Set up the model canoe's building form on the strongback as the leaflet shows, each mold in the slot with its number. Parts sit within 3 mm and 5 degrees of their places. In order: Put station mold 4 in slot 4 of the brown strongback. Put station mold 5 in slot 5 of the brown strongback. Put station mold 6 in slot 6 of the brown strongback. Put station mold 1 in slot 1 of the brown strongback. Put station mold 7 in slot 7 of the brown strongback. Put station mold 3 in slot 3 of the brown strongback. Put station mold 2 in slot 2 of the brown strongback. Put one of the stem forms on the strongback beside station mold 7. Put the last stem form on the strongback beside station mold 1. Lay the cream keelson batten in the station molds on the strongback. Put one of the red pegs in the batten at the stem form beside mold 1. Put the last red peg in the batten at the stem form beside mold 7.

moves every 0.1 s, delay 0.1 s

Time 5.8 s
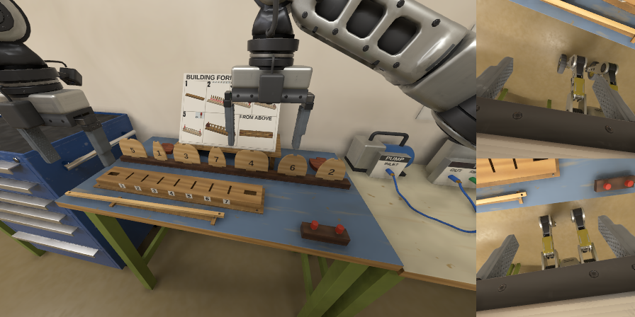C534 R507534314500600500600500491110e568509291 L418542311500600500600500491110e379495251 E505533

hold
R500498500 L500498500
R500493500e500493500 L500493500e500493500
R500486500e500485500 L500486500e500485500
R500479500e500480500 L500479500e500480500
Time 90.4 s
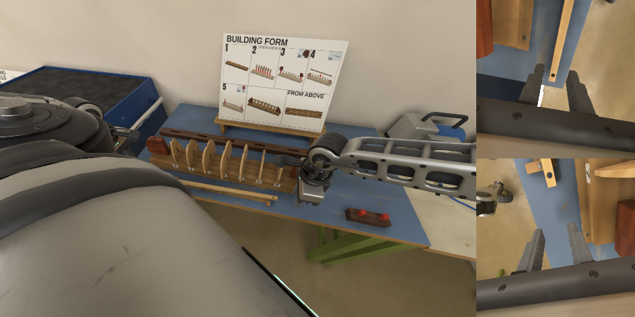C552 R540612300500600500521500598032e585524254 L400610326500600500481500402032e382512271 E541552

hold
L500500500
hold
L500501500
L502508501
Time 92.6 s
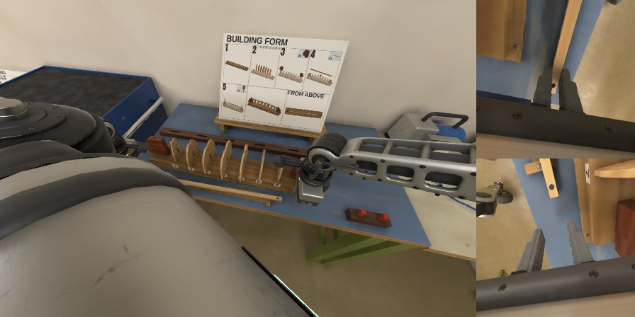C552 R540611300500600500520500598032e584523254 L404620326500600500482500402011e382516278 E541552

L532502495
L527502496500501499500
L515501498
L505500499
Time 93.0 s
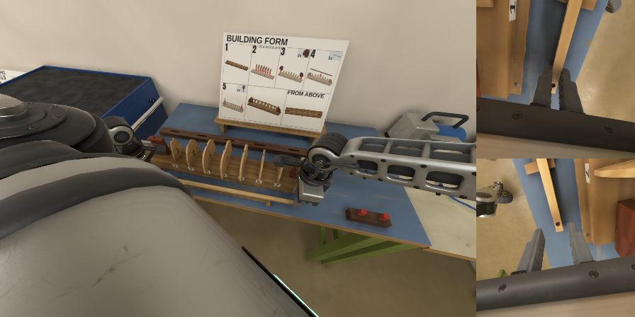C552 R540611300500600500520500598032e584523254 L417621324500600500480500402011e383517283 E541552

hold
hold
R500508500
R500515500
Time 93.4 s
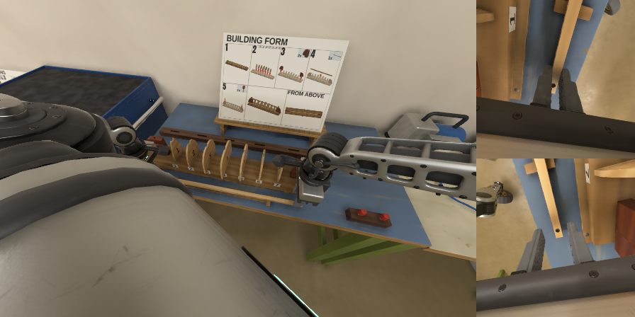C552 R540611300500600500520500598032e584523254 L419621324500600500480500402011e383518284 E541552

R500516500
R500514500
R500513500
R500512499
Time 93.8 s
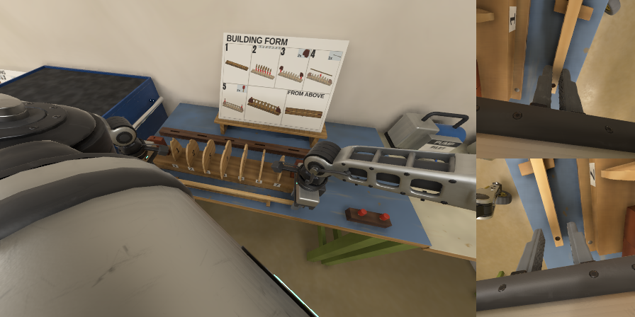C552 R540618300500600500520500598032e583527255 L418621324500600500480500402011e383518284 E541552

R501507500
hold
hold
R499500500500499500468
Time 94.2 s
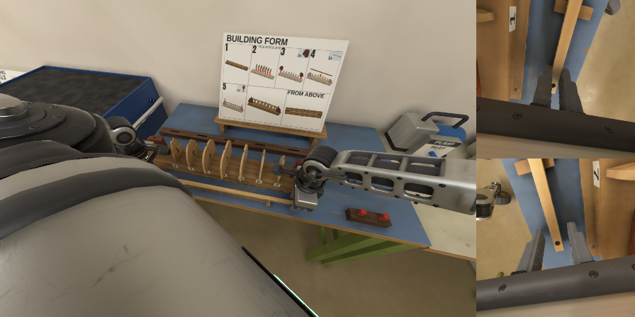C552 R540621300500600500520500598032e583529255 L418621324500600500480500402011e383518284 E541552

hold
hold
hold
R500498500 L500499500
R500490499 L500491500
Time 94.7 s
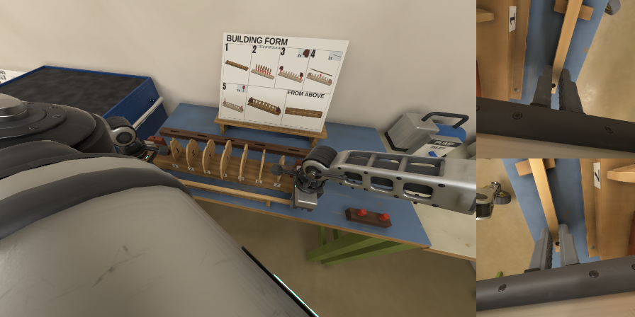C552 R540621300500600500519500598011e583530255 L418621324500600500480500402011e383518284 E541552

R500480499 L500481501
R500471499 L500470501e498493483
R500464500500500501500 L500464502500500501500e497493479
R500459500 L500460501e498492478
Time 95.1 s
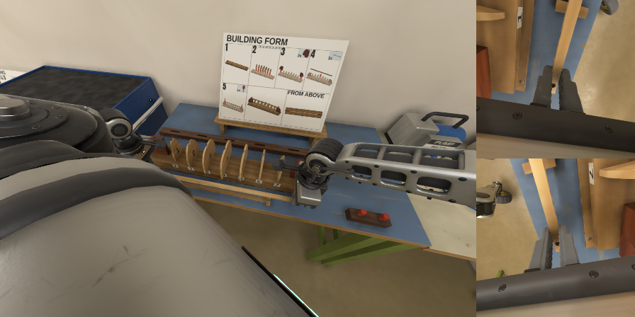C552 R540613300500600500520500598011e584525254 L418613325500600500480500402011e382515279 E541552

R500458502 L500458502e499491480
R502461511502500500500 L503460511502500500500e500494489
R504466521504500500500 L506466522504500499500e500500500
R506477533507499499500 L508478534507500499500e500506512
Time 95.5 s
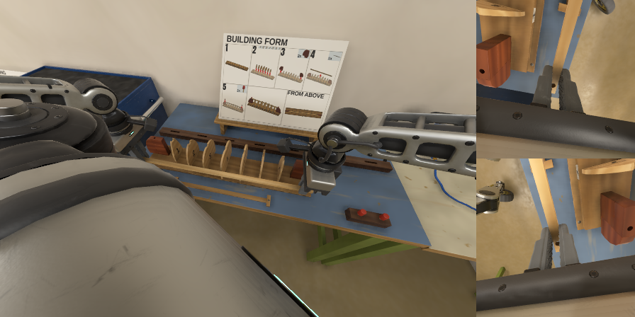C552 R540596302500600502520498598011e586515252 L419595327500600502480502402011e382512271 E541552

R507489541509499498500 L509491542510500498500
R507497541510500498500 L509498541510500498500
R506502536509500499500 L508501535509500498500
R504507523506499499500 L506506522
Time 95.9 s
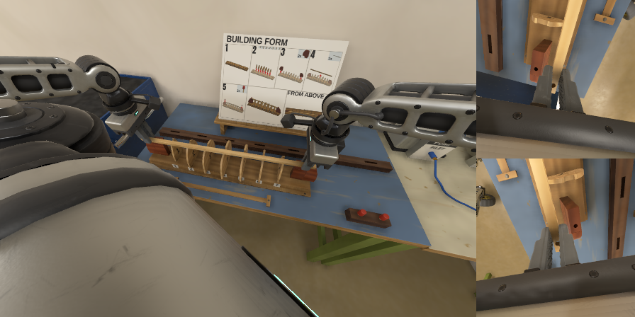C552 R543589317503599513520487597011e582513254 L422589342503599513480514403011e382515277 E541552

R502510511 L504510511503500499500
L502508504
R499503500
L500500499500500500500
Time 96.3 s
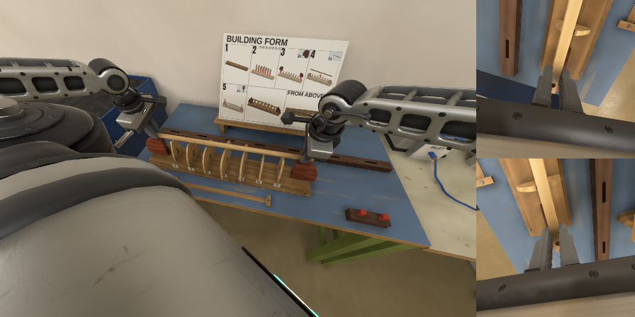C552 R545592324504598518519481596011e580516256 L424592349504598519480519404011e383516282 E541552

hold
R499501500
R499505500 L501502500
R500509500 L500504500
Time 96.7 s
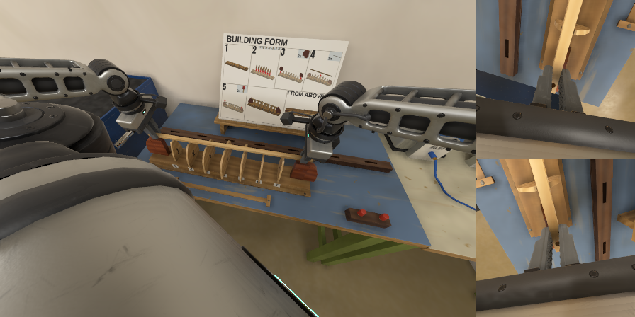C552 R544592324504598518519481596011e580516256 L423592349504598519480519404011e382516282 E541552

R500509500500500500500 L500505500
R500506500 L501504500
R500503500 L500503498
R499503499 L500503497
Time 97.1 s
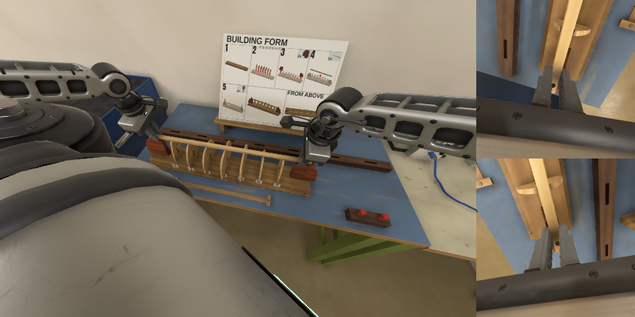C552 R544595324503598519520481596011e580518257 L423594349503598519480519404011e383516283 E541552

R499504498 L500503497
L500503498
R499504499497500501500 L500502499496500501500
R500502500494500501500 L501501500493500501500
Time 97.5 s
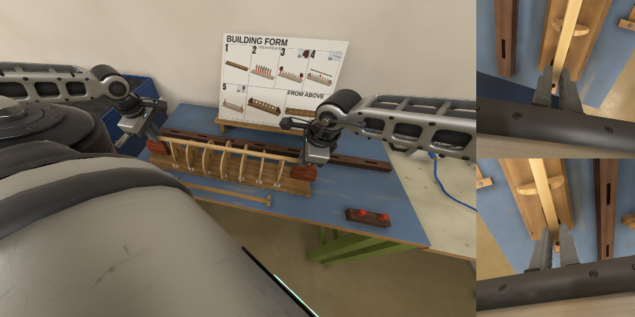C552 R544595323504598518519481596011e580518257 L423595348503598519480519404011e383516282 E541552

R499502500491500502500 L501502501491500502500
R499502500490500502500 L501502501490500502500
R500502501491500502500 L501502501491500502500
R500502501493500502500 L501502501493500501500
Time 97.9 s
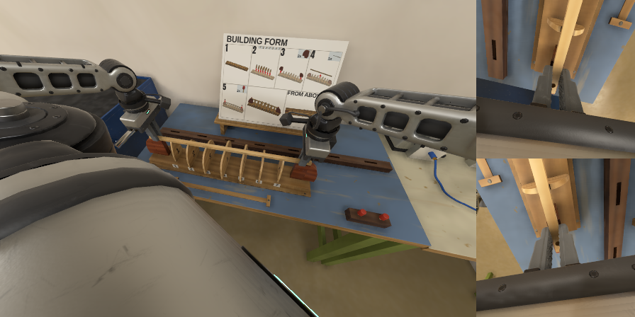C552 R544596323501600505520495598011e577520259 L423595348501600505480505402011e384516288 E541552

R500502501496500501500 L501502501496500501500
hold
hold
R500500500 L500500500
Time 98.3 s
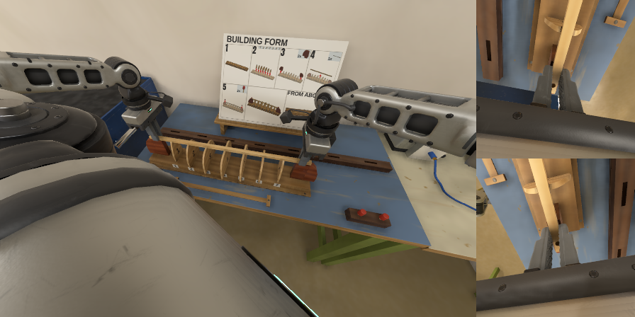C552 R544596324500600500520500598011e574522261 L423595349500600500480500402011e385517292 E541552

hold
hold
hold
R500500501500500500519 L500500501500500500519
hold
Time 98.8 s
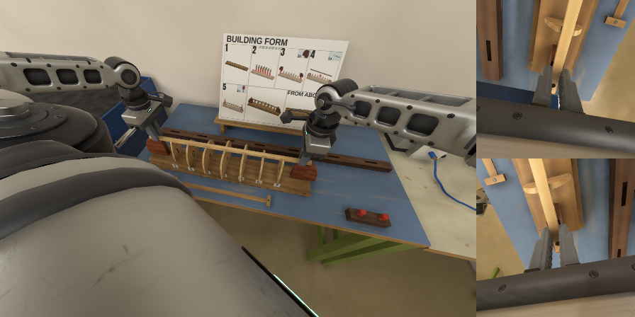C552 R544596323500600500520500598011e574522260 L423595348500600500480500402011e385517291 E541552

L500500500
hold
hold
R500490500 L500490500
R500478499 L502477500500500500506
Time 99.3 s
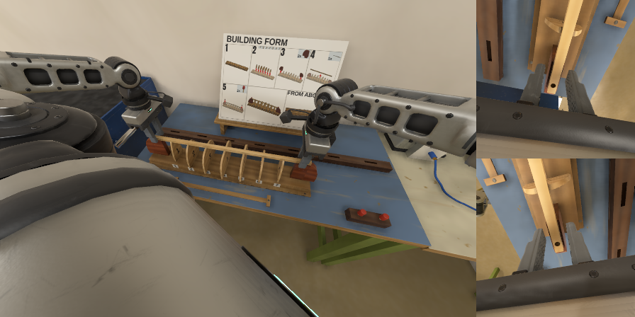C552 R544595324500600500520500598030e574521260 L423595348500600500480500402030e385517291 E541552

R510476483 L519479491
R524483462 L539490480
R534489450 L552497473
R537491446 L555500469e509508522
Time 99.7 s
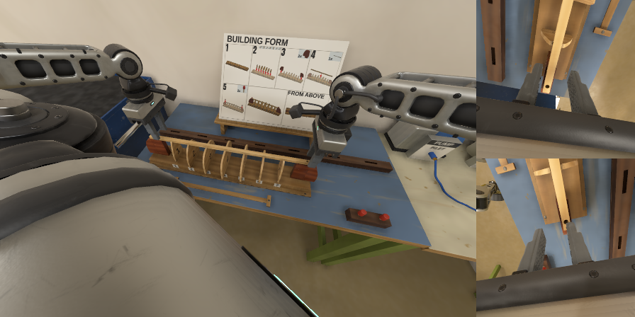C552 R549587316500600501520499598030e583515254 L432588344500600500480500402036e386516292 E541552

R537493444 L555503467e513511529
R538496443 L556503468e519513537
R538497444 L558503469
R538496445 L559504469
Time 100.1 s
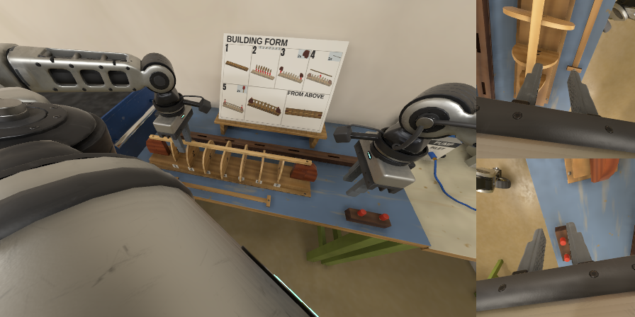C552 R565584293500600501520499598030e602509233 L456589331500600501480501402036e391521304 E541552

R538495445 L559505470
R539494444 L559506472
R538495443 L559505474
R536495443e502505429 L559504475
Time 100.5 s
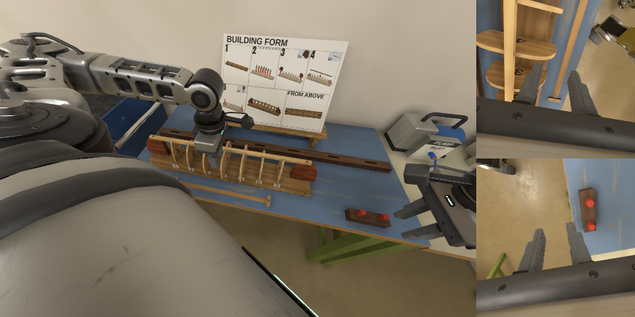C552 R582582269500600501520499598030e612509205 L482591318500600501480500402036e411529327 E541552

R536494443 L558503476
R536493444 L559502478e575514517
R536495446 L561503480e574509509
R534496448 L563504481
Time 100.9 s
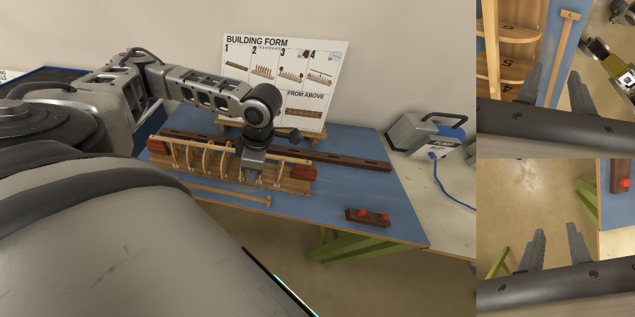C552 R598579245500600501520499598030e610513174 L508592309499600500480500402036e443538339 E541552

R528497457 L562505482
R521497468 L561505483
R512498482 L561505485
R505499494 L563504486
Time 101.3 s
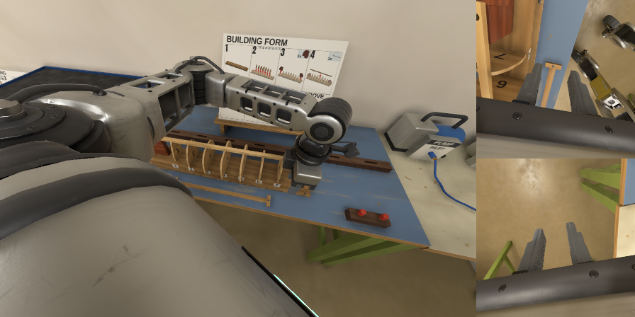C552 R610577227500600501520499598030e603522155 L535594301499600500480500402036e473541337 E541552

L564503488
L564502489e552495469
L564502488e551494463
L564504486e549495456
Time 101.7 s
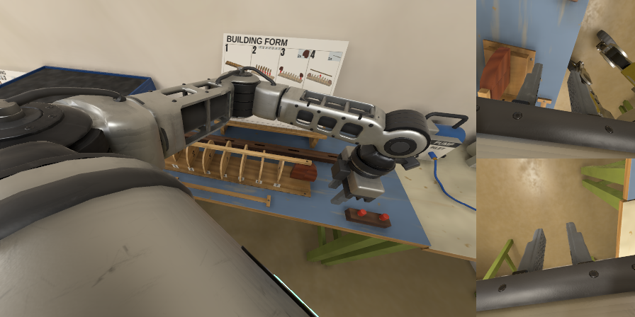C552 R611577226500600500520500598030e602522154 L562596295499600500480500402036e498541326 E541552

L554515488e539500456
L539527492
L522532497
L508529500
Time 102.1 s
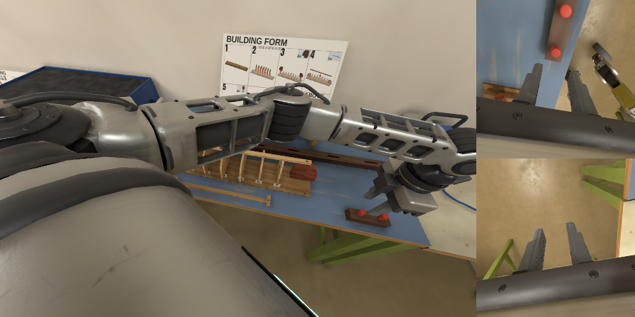C552 R611577226500600500520500598030e602522154 L585602290499600500480500402036e516541307 E541552

L501525501
L500522501
R500500499 L500514501
hold
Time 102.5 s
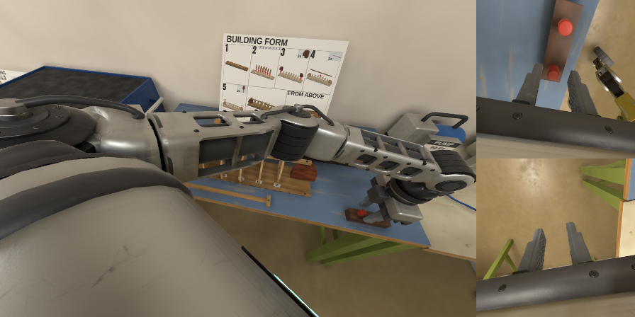C552 R611577226500600500520500598030e602522154 L587613290499600500480500402036e517547302 E541552

hold
hold
hold
L500500501500500500490
L500500502500500500464
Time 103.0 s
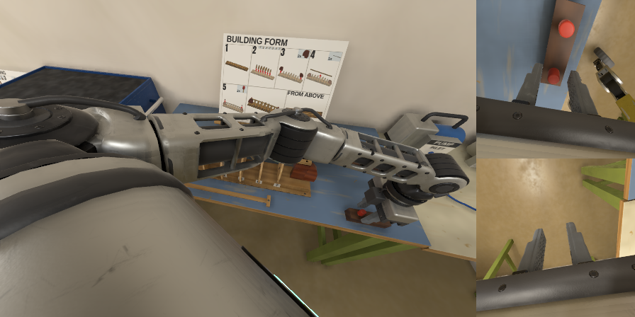C552 R611577225500600500520500598030e602522154 L587614290500600500480500402036e517547302 E541552

hold
hold
hold
L500499500
L500489501
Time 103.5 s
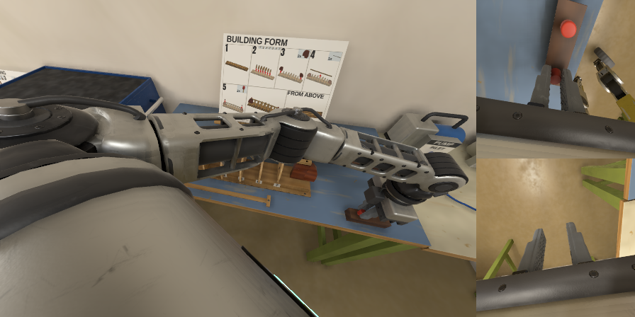C552 R611577225500600500520500598030e602522154 L587614290500600500480500402014e517547302 E541552

R500501502500500500506 L500478501
R499505511 L497473502
R497511522 L490473503
R496515534 L473480506e479492533
